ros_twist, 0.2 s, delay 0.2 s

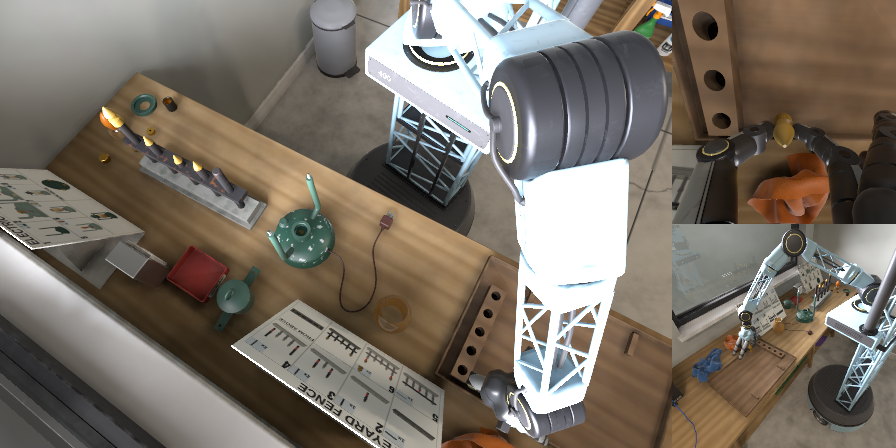R 521 577 42, -1 6 -100, -20 98 6, 19, tips 0 -24 176, 30 118 163, 0 19 178, -30 117 163. Base. Camera 681 312 974, -22 -28 -93, -68 73 -6

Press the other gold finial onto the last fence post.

twist: {linear: {x: 0.000, y: 0.001, z: 0.017}, angular: {x: 0.00, y: 0.00, z: 0.00}}
gripper: {position: 0.004}
thumb: {thumb_x: 0.000, thumb_y: 0.008, thumb_z: -0.006}
index: {index_x: 0.000, index_y: 0.000, index_z: 0.000}
middle: {middle_x: 0.000, middle_y: -0.011, middle_z: -0.005}
ring: {ring_x: 0.000, ring_y: -0.004, ring_z: 0.005}
cmd_vel: {linear: {x: 0.000, y: 0.000}, angular: {z: 0.00}}
